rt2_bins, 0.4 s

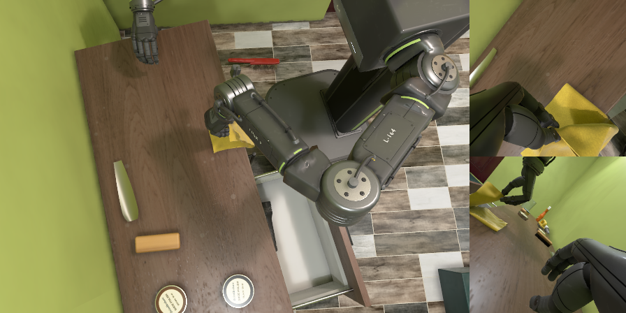R 607 -126 867, 9 47 -88, 15 86 48, 30, tips 13 18 105, 17 61 105, 4 60 105, -11 61 102, -23 63 92. L 463 116 878, -40 6 -91, -91 12 41, 0, tips 12 -31 105, 17 -42 105, 3 -40 106, -11 -38 102, -23 -40 92. Camera 528 391 1719, -7 -21 -98, -96 27 1

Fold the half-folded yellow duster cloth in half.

0 128 128 128 128 128 128 160 128 128 128 128 128 128 128 128 128 128 128 128 128 128 128 145 128 108 132 159 131 255 128 128 128 128 128 128 128 128 128 128 128 128 128 128 128
